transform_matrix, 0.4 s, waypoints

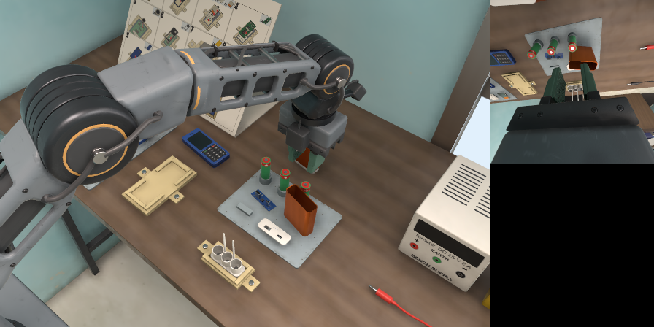R 612 -191 155, 0 0 -100, -6 -100 0, 29. Camera 134 -426 732, 52 40 -75, 61 -80 -1
matrix: 0.998 -0.063 -0.004 0.612 -0.063 -0.998 0.003 -0.191 -0.005 -0.003 -1.000 0.155; gripper: 0.029

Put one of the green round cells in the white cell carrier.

matrix: 0.997 -0.071 0.003 0.623 -0.071 -0.997 0.002 -0.194 0.002 -0.002 -1.000 0.066
